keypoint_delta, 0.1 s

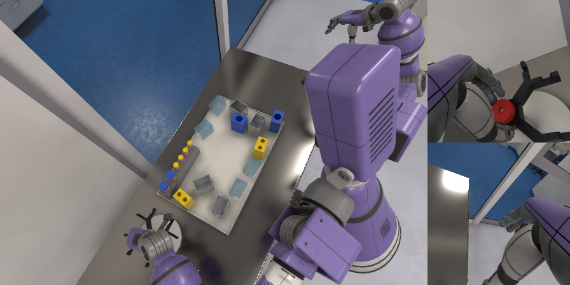R 411 747 748, 0 100 1, -56 0 83, 96, tips 15 -12 123, 21 106 124, 4 106 125, -12 107 122. L -324 885 46, 1 100 0, 98 -1 -19, 44, tips 14 -17 124, 24 -76 125, 7 -76 125, -10 -40 66. Base. Camera 1030, -10 91 41, 99 11 0

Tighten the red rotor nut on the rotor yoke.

R500500500t500500500m500500500r500500500 L499500501503500531497500466t500500500i500501500m500500500r500500500 B500500500
